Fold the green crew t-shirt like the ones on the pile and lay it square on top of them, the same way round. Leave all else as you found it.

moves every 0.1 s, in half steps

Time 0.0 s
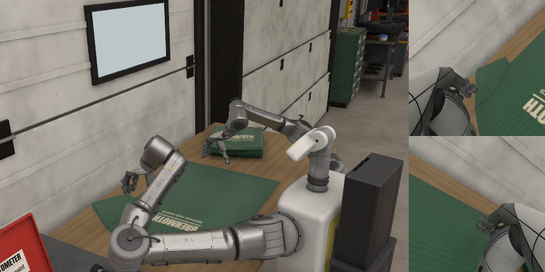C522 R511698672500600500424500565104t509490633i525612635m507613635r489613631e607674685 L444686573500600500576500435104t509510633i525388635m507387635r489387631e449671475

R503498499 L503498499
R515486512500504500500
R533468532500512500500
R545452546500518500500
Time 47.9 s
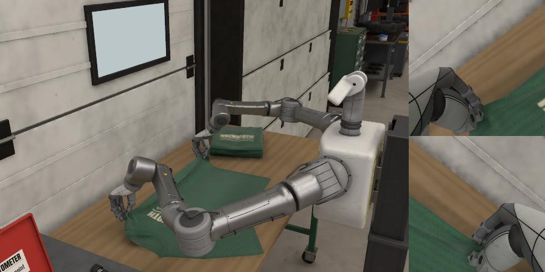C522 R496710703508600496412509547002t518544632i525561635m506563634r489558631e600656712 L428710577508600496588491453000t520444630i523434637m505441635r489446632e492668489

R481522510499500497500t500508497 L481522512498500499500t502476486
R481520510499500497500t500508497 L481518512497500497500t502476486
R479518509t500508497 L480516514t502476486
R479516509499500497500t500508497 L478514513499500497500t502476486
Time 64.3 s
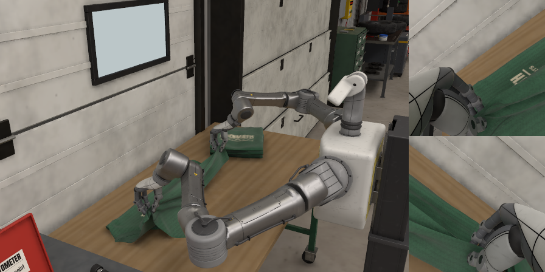C522 R515695695500600500411500545003t517543633i525562635m507562636r489557631e619647718 L450695566501600500590499456005t517459633i524438635m506437635r489441632e500661471

R476466512t501513495 L476464512t501486496
R476466512t501513495 L478464513t501486496
R476464512t501513495 L478464513t501486496i499509497
R478464513t501513495 L476464512t501486495i499510497m500504498
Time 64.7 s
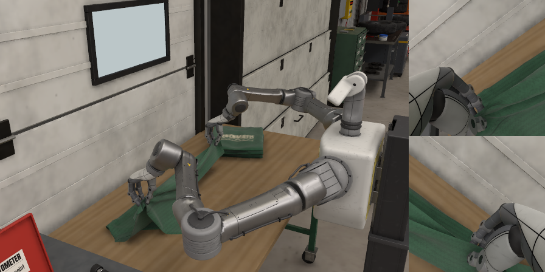C522 R510690697500600500411500545003t517543633i525562635m507562636r489556631e614645717 L446689569501600500590499456005t517459634i524438635m506437635r489441632e497659475

R478466513t501513495 L476466512t501486495r500502499
R478468513t501513495 L476468512t501486495
R476468512t501513495 L475470514t501486495m500505499r500503499
R476468512t501513495 L475468514t501485495
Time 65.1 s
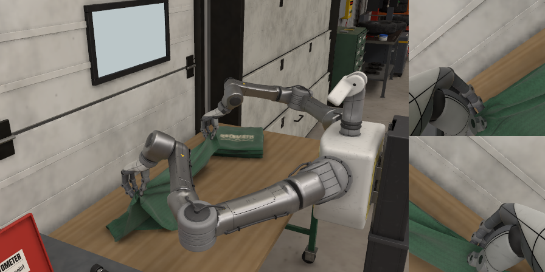C522 R504682700500600500411500545003t517543633i525562635m507562636r489556631e610642715 L440682572501600500590499456005t517459634i525438636m506438635r489442632e494656480

R476470512t501513495 L476470512t501485494m500505498
R478470513t501513495 L479470511t501485495i498511497e489486524
R480472514502500501500t501513495 L479472511t501485495m500505498e488484526
R480474514t501513495 L477472511t501485495i498511496
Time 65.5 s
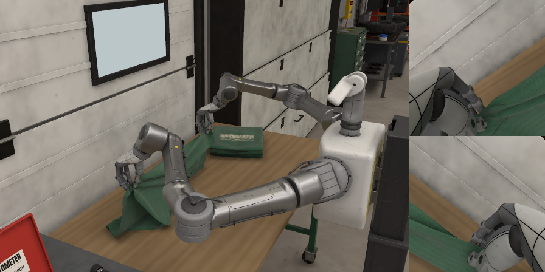C522 R500677703500600500411501545003t517543633i525562635m507562636r489556631e606640714 L435677575501600500590499456004t517459634i525439636m506438635r489442632e491653485

R479474511t501513495 L477474511t502484494r500503500
R477476511t501513495 L479476511t502483494m500505498
R479476511t501513495 L479478511t502483494
R481476512t501513495 L479478509t502483494
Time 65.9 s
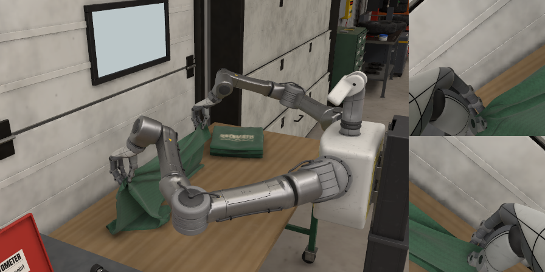C522 R494672706500600500411500545003t517543633i525562635m507562636r489556631e601638712 L429672578501600500590499456004t517459634i524439636m507439635r489443632e490651490

R483478511t501513495 L481480510t502483494i499511496
R484480509t501513495 L484482509t502483494
R485482507t501513495 L485482507t502483494
R489484507t501513495 L488486504t502483494
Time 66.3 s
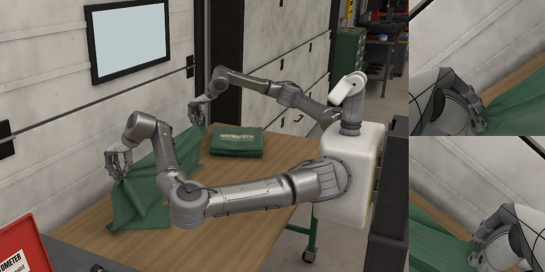C522 R490668708500600500411500545003t517543633i525562635m507562636r489556631e597637710 L425668580501600500590499456004t517460634i525439636m507439635r489443633e488649494

R494490504t501513495 L495490502t502483494
Rt501513495 Lt502483494
Rt501513495 Lt502483494
Rt501513495 Lt502483494
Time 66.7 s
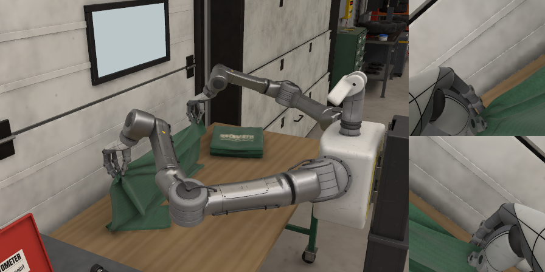C522 R489667709500600500411500545003t517543633i525562635m507562636r489556631e596636710 L424667580501600500590499456004t517460634i525439636m507439635r489443633e488649495

Rt501513495 Lt502483494
Rt501513495 Lt502483494
Rt501513495 Lt502483494
Rt501513495 Lt502483494
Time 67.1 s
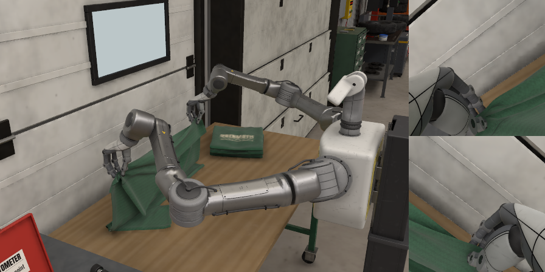C522 R489667709500600500411500545003t517543633i525562635m507562636r489556631e596636710 L424668580500600500590500456004t517460634i525439636m507439635r489443633e488649495

Rt501513495 Lt502483494
Rt501513495 Lt502483494
Rt501513495 Lt502483494
Rt501513495 Lt502483494
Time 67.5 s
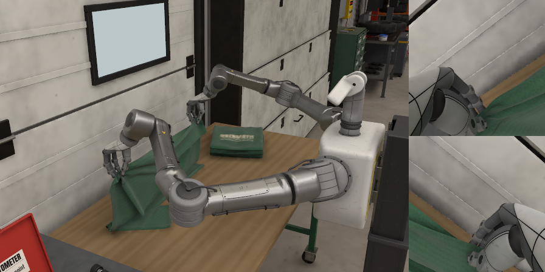C522 R489667709500600500411500545003t517543633i525562635m507562636r489556631e596636710 L424668580500600500590500456004t517460634i525439636m507439635r489443633e488649495

Rt501513495 Lt502483494
R500496500t501513495 L500494500t502483494
R497492501t501513495 L495486502t502483494
R494490504t501513495 L492480504t502483494
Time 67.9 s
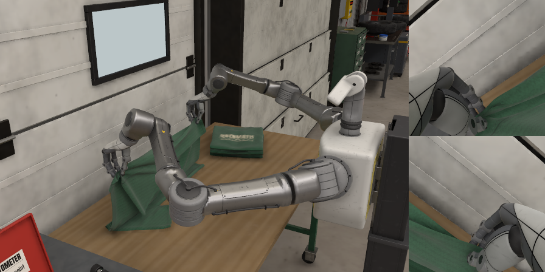C522 R489667709500600500411500545003t517543633i525562635m507562636r489556631e596636710 L424667580500600500590500456004t517460634i525439636m507439635r489443633e488648496

R492488505t501513495 L490478505t502483494
R491486507t501513495 L489476502t502483494
R493486506t501513495 L490478503t502483494
R497490503t501513495 L495482502t502483494
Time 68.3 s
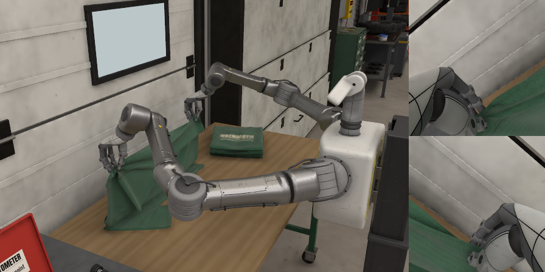C522 R486664711500600500411500545003t517543633i525562635m507562636r489556631e593635708 L421663581501600500590499456004t517460634i525439636m507439635r489443633e487646499

Rt501513495 Lt502483494
R502496501t501513495 Lt502483494
Rt501513495 Lt502483494
R505500498t501513495 L503502497t502483494
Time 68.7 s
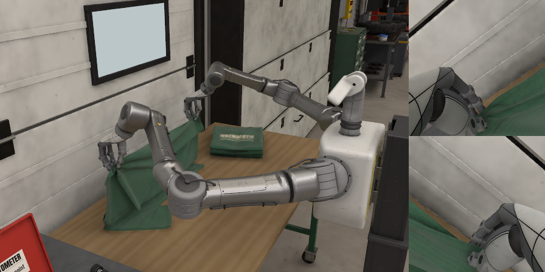C522 R486664711500600500411500545003t517543633i525562635m507562636r489556631e593635708 L421661582501600500590499456004t517460634i525439636m507439635r489443633e487645500

R510506495t501513495 L508508496t502483494
R513512494t501513495 L510512495t502483494
R515512495t501513495 L513512494t502483494
R515514493t501513495 L514514492t502483494
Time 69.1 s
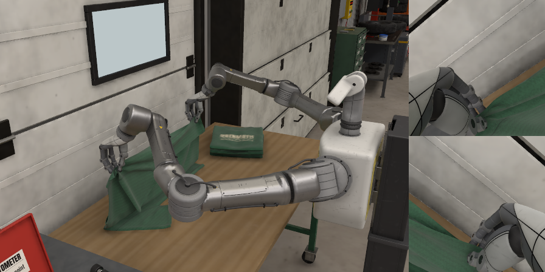C522 R488666710500600500411500545003t517543633i525562635m507562636r489556631e595636709 L422664581500600500590500456004t517460634i525439636m507439635r489443633e487647498

R515516493t501513495 L514518490t502483494
R515518493t501513495 L514518490t502483494
R515516493t501513495 L514520490t502483494
R518518492t501513495 L516520491t502483494
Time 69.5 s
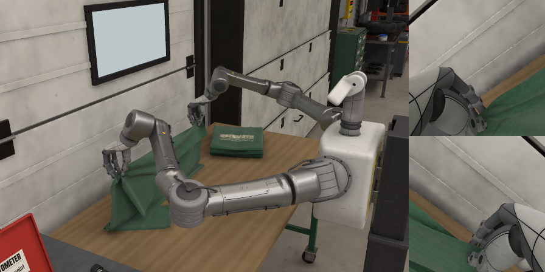C522 R491670708500600500411500545003t517543633i525562635m507562636r489556631e598637711 L425668579500600500590500456004t517460634i525439636m507439635r489443633e488649494

R518520492t501513495 L516520491t502483494
R518520492t501513495 L519522490t502483494
R519522490t501513495 L517524489t502483494
R521524491t501513495 L519524490t502483494
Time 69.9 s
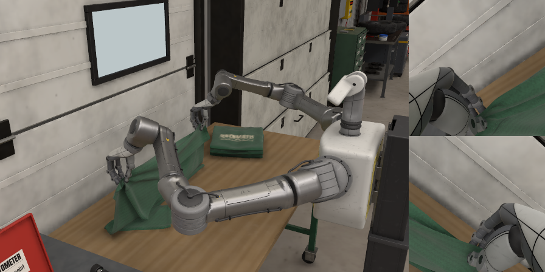C522 R494675707500600500411500545003t517543633i525562635m507562636r489556631e601640712 L428673577500600500590500456004t517460634i525439636m507439635r489443633e490652491

R521524491t501513495 L521524489t502483494
R521524489t501513495 L521526489499500502500t502483494
R521524489499500502500t501513495 L521526489t502483494e506508483
R519524488t501513495 L521528489502500501500t502483494
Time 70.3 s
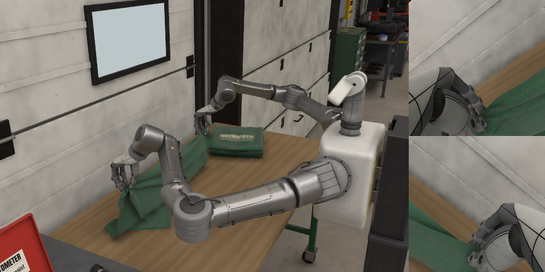C522 R498680705499600500411499545003t517543633i525562635m507562636r489556631e605642714 L432679575499600500590501456004t517460634i525439636m507439635r489443633e491655486

R519526490t501513495 L521526491502500501500t502483494
R521528491502500501500t501513495 L521528489t502483494
R521528491t501513495 L521530489t502483494
R521526489501500503500t501513495 L521528489501500503500t502483494
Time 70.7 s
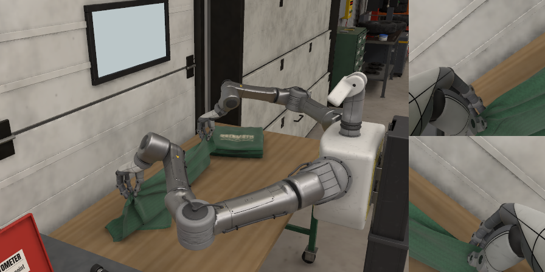C522 R501686703498600501411498545003t517543633i525562635m507562636r489556631e609644715 L435685573499600500590501456004t517460634i525439636m507439635r489443633e493658481

R521528489t501513495 L523528489t502483494
R523528489t501513495 L523528489501500503500t502483494
R521528489499500502500t501513495 L523528489t502483494
R521528489501500503500t501513495 L521528489t502483494
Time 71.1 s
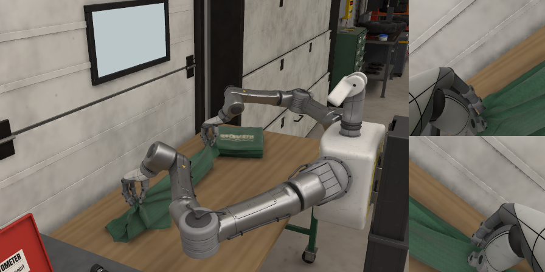C522 R505693700497600501411497545003t517543633i525562635m507562636r489556631e613647716 L440692571497600501590503456004t517459634i525439636m507439635r489443633e496661477

R523528489t501513495 L522526487501500503500t502483494
R523528489501500503500t501513495 L524526488t502483494
R523526489t501513495 L525530486501500503500t502483494
R523526489501498503500t501513495 L524530488501500503500t502483494
